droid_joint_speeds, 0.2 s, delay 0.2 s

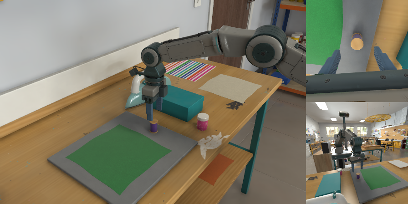R joints -15 61 -5 49 5 71 -2, 734 150 101, -1 0 -100, 22 -98 0, 70. Torso joints 551. Camera 174 872 659, 54 -68 -49, -79 -62 0

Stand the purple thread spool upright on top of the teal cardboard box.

[0.00, 0.01, 0.00, -0.01, 0.00, 0.01, 0.00, 0.36, 0.000]
